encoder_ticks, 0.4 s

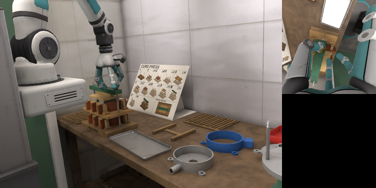R joints -18 6 135 0 40 -117, 404 115 229, 0 0 -100, -71 70 0, 46, tips 0 -30 147, 113 -37 129, 18 25 147, -18 25 147, -113 -37 129. Torso joints 754. Base. Camera -241 -822 423, 65 73 -21, 73 -67 -9
1840,2114,3580,2049,2498,717,46,0,-30,147,113,-37,129,18,25,147,-18,25,147,-113,-37,129,754,0,0,2048

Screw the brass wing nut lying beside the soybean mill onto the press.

1838,2111,3580,2049,2501,718,46,0,-30,145,113,-37,130,19,26,147,-19,26,147,-113,-36,129,754,0,0,2048
